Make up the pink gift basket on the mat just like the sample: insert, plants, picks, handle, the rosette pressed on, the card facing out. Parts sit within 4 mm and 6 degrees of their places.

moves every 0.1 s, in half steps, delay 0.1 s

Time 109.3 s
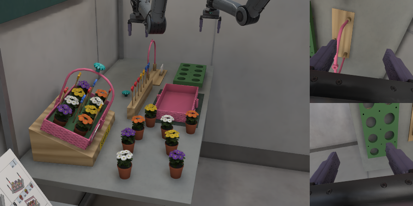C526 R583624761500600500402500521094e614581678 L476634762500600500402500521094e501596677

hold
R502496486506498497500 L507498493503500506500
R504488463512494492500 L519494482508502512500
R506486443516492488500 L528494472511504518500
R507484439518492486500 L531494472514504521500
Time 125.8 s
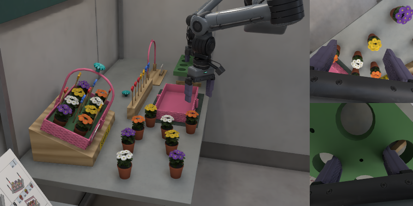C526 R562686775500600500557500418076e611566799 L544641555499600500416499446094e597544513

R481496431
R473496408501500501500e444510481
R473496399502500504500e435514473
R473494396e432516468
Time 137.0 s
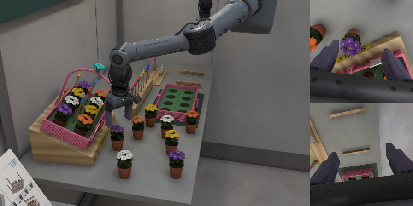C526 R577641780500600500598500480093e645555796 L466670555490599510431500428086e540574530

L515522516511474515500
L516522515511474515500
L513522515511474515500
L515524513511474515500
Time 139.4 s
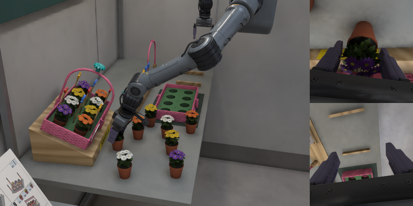C526 R577641780500600500598500480093e645555796 L460694567464592515461500408070e543588534

hold
L500496500
L499476501
L497452500
L499434499e507462477
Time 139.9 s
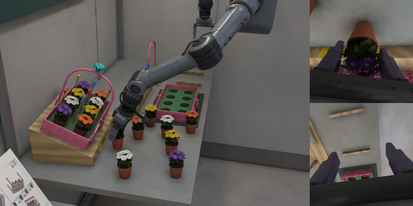C526 R577641780500600500598500480093e645555796 L460689567464592515461500408069e544585532

L501430499e507458477
L501454499
L500486500
hold
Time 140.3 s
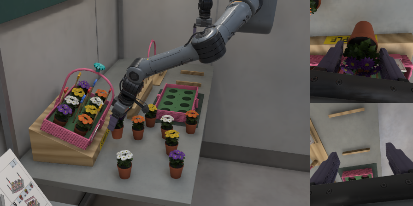C526 R577641780500600500598500480093e645554796 L460679567464592515461500408069e545580529

hold
L499466499
L499430499
L497406497
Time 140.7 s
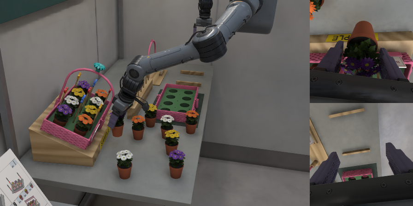C526 R577641780500600500598500480093e645554796 L460672567464592515461500408069e546576527

L500398500
L500394500
L500396500
L499394501
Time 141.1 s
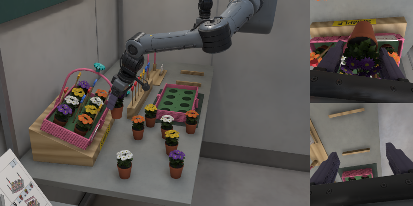C526 R577641780500600500598500480093e645554796 L460649567464592515461500408069e549568523

L502396504
L509404522500502500500
L519418542500504500500
L528460567500506500500
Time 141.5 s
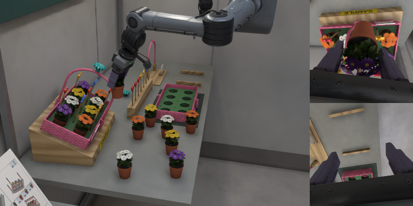C526 R577641780500600500598500480093e645554796 L462628572464592515460500408069e549563522

L538506586501510499500
L542536590501512499500e479512514
L541548586500510500500e478516515
L539550585500510500500e477530519
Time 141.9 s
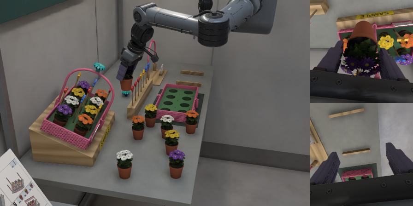C526 R577641780500600500598500480093e645555796 L471634590465592518453499412069e545566525

L541552586501512499500e474536525
L541552586500512500500e473536527
L539552585500512500500
L541552583500512500500
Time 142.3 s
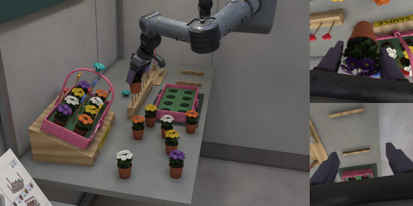C526 R577641780500600500598500480093e645555796 L480646609468592521445500416069e539574531

L541550583500510500500
L539550585500510500500
L539550585500512500500
L539552582500512500500
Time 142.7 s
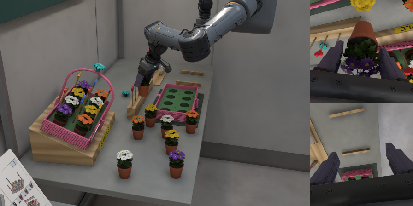C526 R577641780500600500598500480093e645555796 L489657628469592523438500421069e533585541

L539552582500510500500
L539550582501508499500e480542558
L538548580500508500500e481540556
L531540567500508500500e488536549
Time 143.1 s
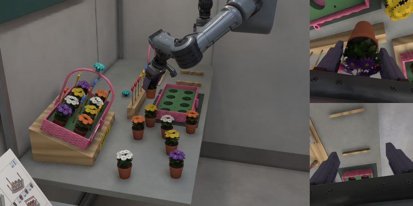C526 R577641780500600500598500480093e645554796 L497668646471592525433500426069e528595554

L526530551e493528537
L514514526501502501500
hold
L499500499
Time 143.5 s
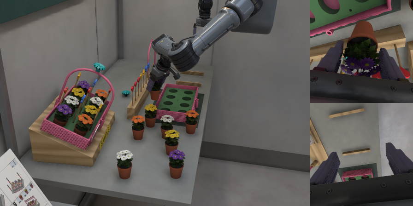C526 R577641780500600500598500480093e645555796 L501672653471592526431500427069e528599559

hold
B499499500
B492494500
B481485500
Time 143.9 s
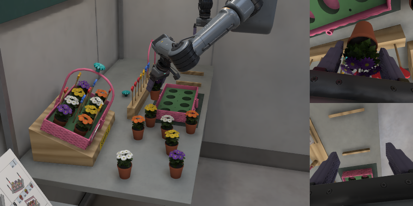C526 R578641780500600500598500480093e646555797 L501672653471592526431500427069e529599560

B470477500
B463472500
B464472500
B472478500
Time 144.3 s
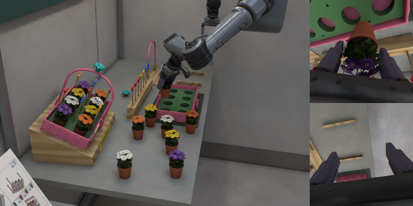C526 R595641788500600500598500480093e663555805 L519673661472592527431500427069e546599568

B484488500
hold
hold
hold
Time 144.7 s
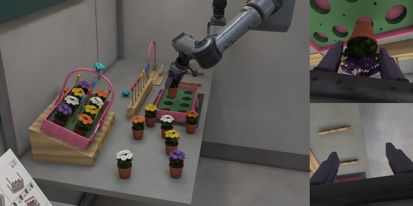C526 R599641790500600500598500480093e668555807 L523672663471592526431500427069e550599570

hold
L503500500
hold
hold
hold
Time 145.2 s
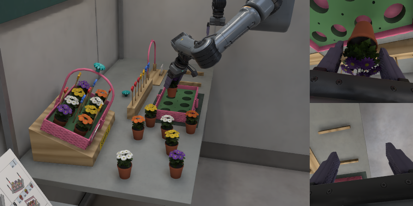C526 R599641790500600500598500480093e667555807 L523672663472592527431500427069e550599570

L503494530500504500500
L506490559500508500500
L508486583500510500500
L508484592500514500500
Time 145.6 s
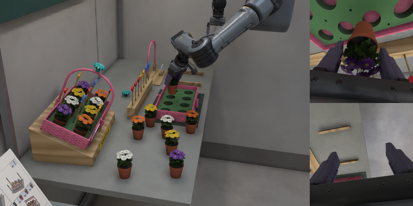C526 R599641790500600500598500480093e667555807 L525671674473592528428500431069e547601580

L509484594500516500500
L510486596500516500500e474498590
L510496596500514500500
L510508593500514500500
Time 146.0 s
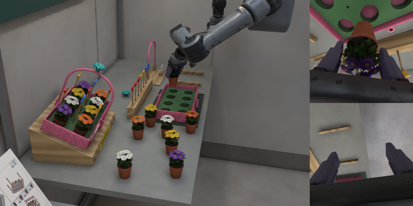C526 R599641790500600500598500480093e667555807 L527669696477592531420500440069e542602599

L509534579500512500500
L507556561500508500500
L504562534500504500500
L502552513
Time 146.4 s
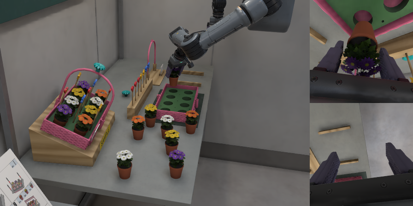C526 R599641791500600500598500480093e667555807 L528679709479593532416500445069e544605612

L500530500
hold
hold
hold
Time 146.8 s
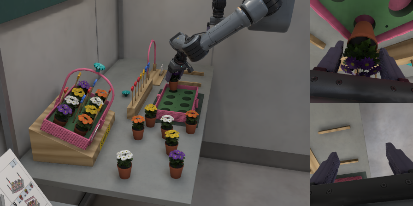C526 R599641790500600500598500480093e667555807 L528683710479592532416500445069e545606612

L499524499e501500501
L499546499
L500546500
L500536500
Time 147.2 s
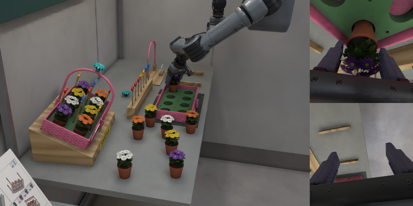C526 R599641790500600500598500480093e667555807 L528690709479592532416500445069e546608613

L500520500
hold
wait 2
L501504499500500500514
L501504499500500500511
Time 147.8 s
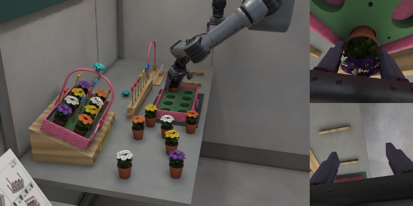C526 R599641790500600500598500480093e667555807 L528692710479592532416500445069e547608613

hold
L501504499499500499500
hold
hold
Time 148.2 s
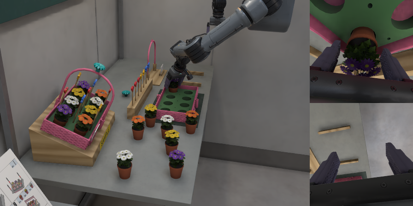C526 R599641790500600500598500480093e667555807 L528693709479592532416500445083e547608613

hold
hold
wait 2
L500466494
L502432486
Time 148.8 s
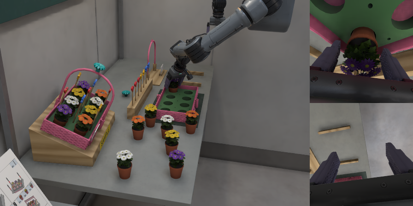C526 R600641790500600500598500480093e667555807 L529690709479592532416500445080e546608612

L505420464497500497500e480476466
L511426440494500497500e480474454
L515448416493500496500
L519476399491500495500
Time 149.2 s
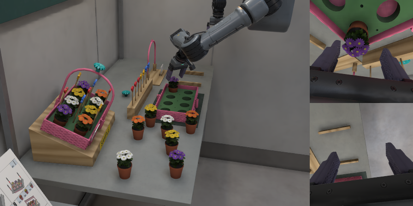C526 R599641790500600500598500480093e667555807 L531675697480594529416500445080e543603601

L523494391490500493500
L523502391490500493506
L523506391490500493500
L523506389488500492500e515478419
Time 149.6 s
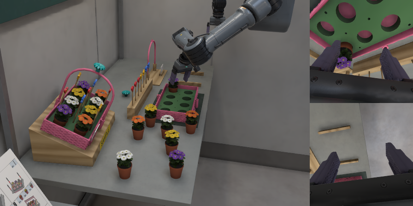C526 R599641790500600500598500480093e667555807 L536674673484596523416499445080e546602583

L522506390488500492500
L521506391490500491500
L523506391490500491500
L525504390490500493500
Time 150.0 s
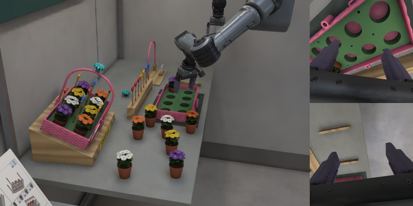C526 R599641790500600500598500480093e667554807 L540675649491598515416500445086e551596566

L523504391490500493500
L522504393490500493500
L522504393490500493500
L522504393490500493500
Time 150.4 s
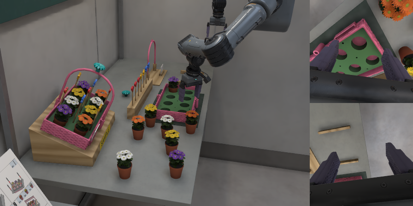C526 R599641790500600500598500480093e667554807 L545676625495600507416500445086e560589549

L522504393490500493500
L521504397491500495500
L519504411494500495500
L514502434496500496500
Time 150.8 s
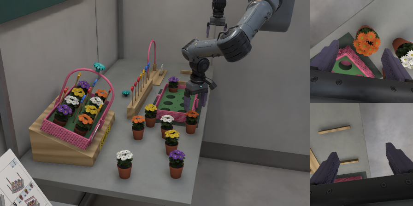C526 R599641790500600500598500480093e667554807 L550677603499600501416500445086e571579537

L507502466
hold
L500500500
hold
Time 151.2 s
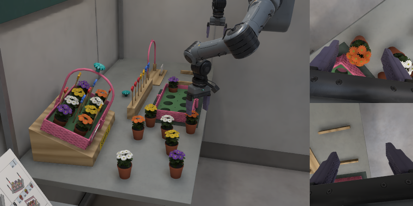C526 R599641790500600500598500480093e667554807 L551677598500600500416500445086e573577535

hold
hold
L489520517
L479540532e467534530
L479554535
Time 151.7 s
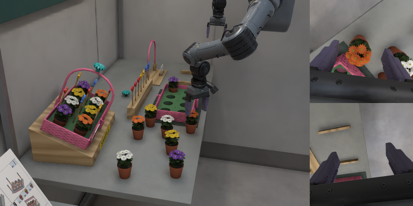C526 R599641790500600500598500480093e667555807 L549682602500600500416500445086e570580538

L483560525
L494560513
L499550504
L499526499
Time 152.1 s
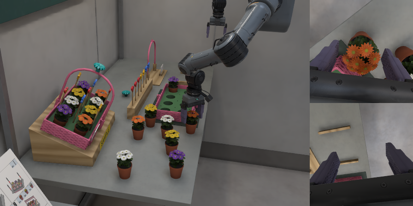C526 R599641790500600500598500480093e667555807 L546694605500600500416500445086e567588543

hold
L500500500
L500500500500500500476
hold
hold
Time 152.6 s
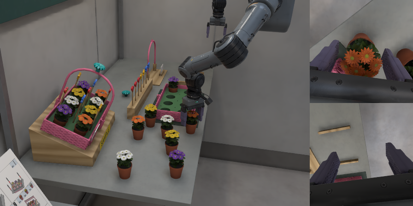C526 R599641790500600500598500480093e667555807 L546695605500600500416500445086e567588544

hold
hold
hold
L500496500
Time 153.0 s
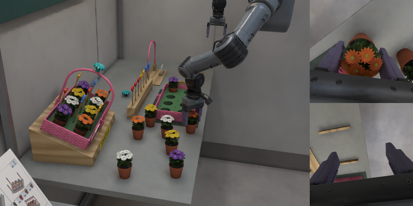C526 R599641790500600500598500480093e667555807 L546695605500600500416500445068e567588544

L500476500500500500494
L500452500
L499434499
L500430500
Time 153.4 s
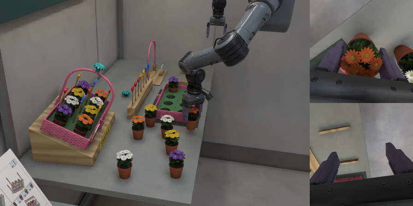C526 R599641790500600500598500480093e667555807 L546686605500600500416500445068e568584541

L500454500
hold
hold
hold
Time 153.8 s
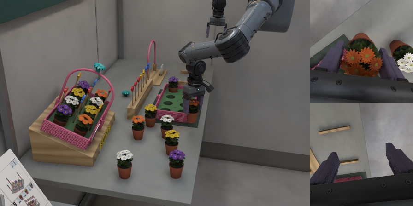C526 R599641790500600500598500480093e667555807 L546680605500600500416500445068e567582540

L503488530
L503476562e461520537
L503478589e435518560
L504482599e419510580
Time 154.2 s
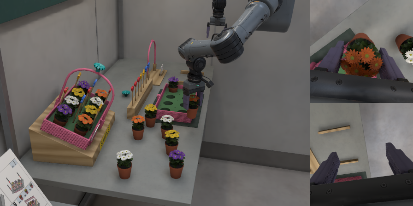C526 R599641790500600500598500480093e667555807 L547676617500600500416500445068e559585548

L506484603e412498593
L505486605e414488603
L505486605e419478610
L506486606e426468617
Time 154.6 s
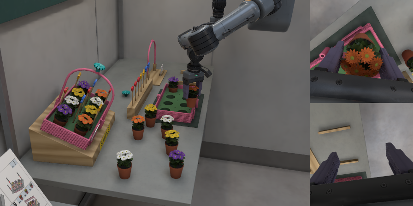C526 R599641790500600500598500480093e667554807 L548673640500600500416500445068e541583571

L508486604e436458623
L506486603e448450626
L506486603e462452625
L505486605e480470617
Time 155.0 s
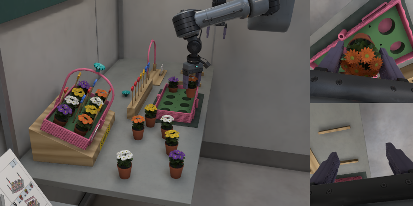C526 R599641790500600500598500480093e667555807 L550670663500600500416500445068e529573599

L505486605e492476612
L506488603e501476609
L506494603e510488604
L506506603e520506597
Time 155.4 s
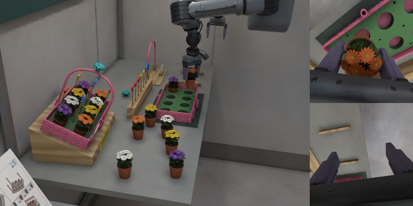C526 R599641790500600500598500480093e667555807 L551668686500600499416500445068e529569623

L505532589e526526584
L505556572e532538572
L502564542
L501558517
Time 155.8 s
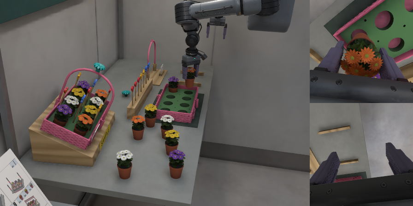C526 R599641791500600500598500480093e667555807 L552679702501600499416500445068e536576639

L499536501e510532501
hold
L499500499
hold
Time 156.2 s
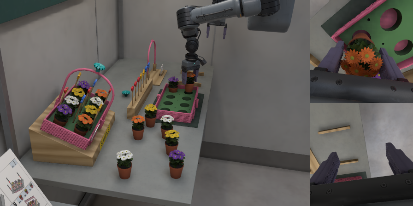C526 R599641790500600500598500480093e667555807 L552683702500600500416500445068e537580639

L500502500
L499510501
L497518503
L497528503
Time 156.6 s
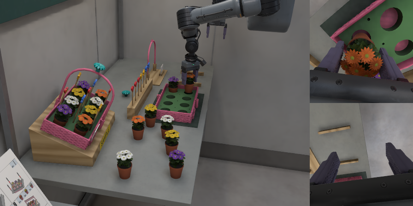C526 R599641790500600500598500480093e667555807 L552685702500600500416500445068e538581639

L500536500
L501534499
L500526500
L499514499
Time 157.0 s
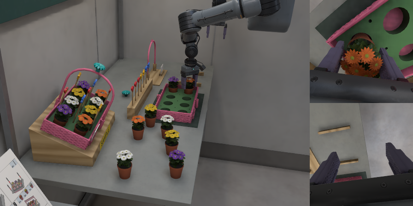C526 R599641790500600500598500480093e667555807 L552692702500600500416500445068e540585640

L500504500
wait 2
L499500501500500500514
L499500501500500500512
hold
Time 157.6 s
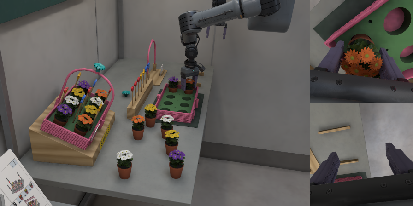C526 R599641790500600500598500480093e667555807 L551693702500600500416500445068e540586641

hold
hold
hold
hold
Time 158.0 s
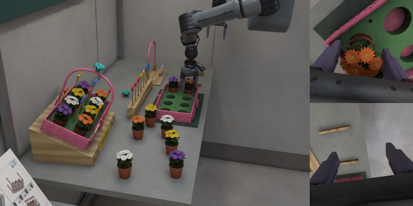C526 R599641790500600500598500480093e667555807 L551693703500600500416500445080e540586640

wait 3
L500468497
L498434493
L486418479e469448469
L477420460e465446452
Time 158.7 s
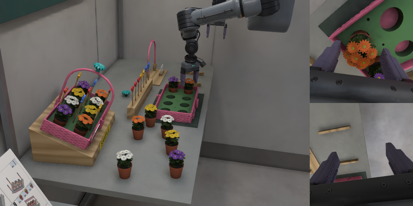C526 R599641790500600500598500480093e667555807 L550681700500600500416500445080e536579636

L466436436e466454434
L460460420e469466418
L454484412e476474410
L451498409500500500506
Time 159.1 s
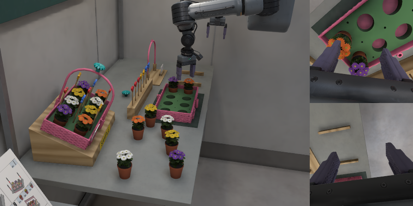C526 R599641790500600500598500480093e667555807 L542671684500600500416500445080e529571619

L452504407
L452504407
L452506407
L451506409e506484419
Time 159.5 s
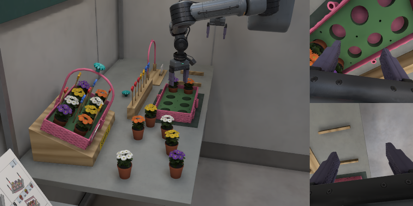C526 R599641790500600500598500480093e667555807 L531672664500600500416500445086e528568599

L452504410e509480425
L451504409e514484426
L451504409e517484428
L452504407
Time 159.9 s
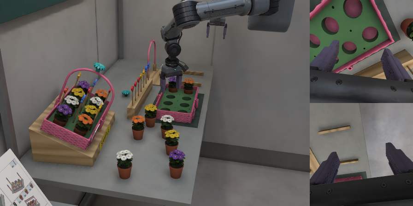C526 R599641790500600500598500480093e667555807 L520673644500600500416500445086e531564582

L451504409
L451506409
L452506410
L454508412e518492462
